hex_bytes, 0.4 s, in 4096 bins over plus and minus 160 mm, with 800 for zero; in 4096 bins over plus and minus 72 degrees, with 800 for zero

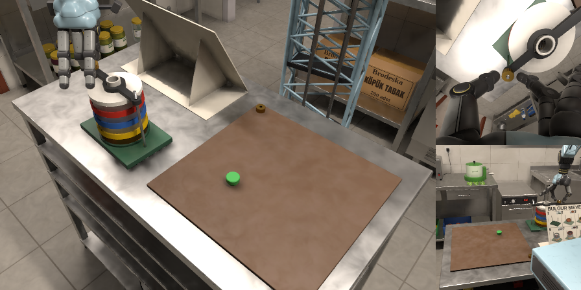R -325 511 847, 0 100 1, -1 1 -100, 34, tips 0 -30 176, 30 125 157, 0 28 178, -30 123 159. Base. Camera 718, 0 69 72, 100 1 0

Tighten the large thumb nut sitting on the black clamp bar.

7FD7FE8118028007CCC778008008008008008008007F37FE800800800800800800
